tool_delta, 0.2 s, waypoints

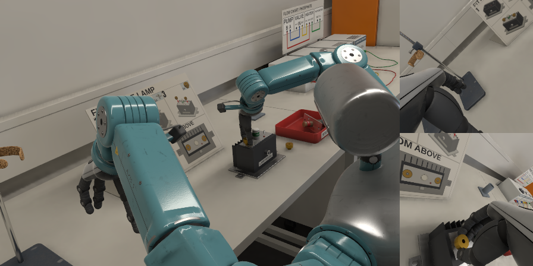R 94 496 1103, 0 100 0, 4 0 100, 17, tips 8 31 124, 24 63 125, 7 62 125. L -183 371 565, 0 100 0, 76 0 -65, 96, tips 15 12 123, 21 -106 124, 4 -106 125. Base. Camera 603, -4 39 92, 99 10 0

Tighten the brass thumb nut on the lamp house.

R501500496500500500502t501500500i500502500m500502500 L500500500 B500500500
